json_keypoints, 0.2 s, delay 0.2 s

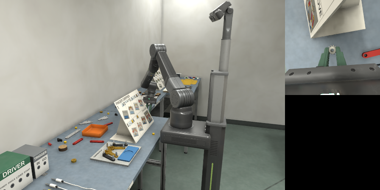R 391 -339 64, 4 39 -92, 100 -9 0, 17. Base. Camera -126 1334 644, 31 -92 -24, -95 -32 0
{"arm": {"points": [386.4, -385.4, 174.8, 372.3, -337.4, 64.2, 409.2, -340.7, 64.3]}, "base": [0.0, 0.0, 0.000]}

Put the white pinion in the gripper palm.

{"arm": {"points": [478.3, -433.5, 206.5, 474.1, -385.8, 96.0, 493.9, -388.4, 95.9]}, "base": [-0.1, 0.0, 0.000]}
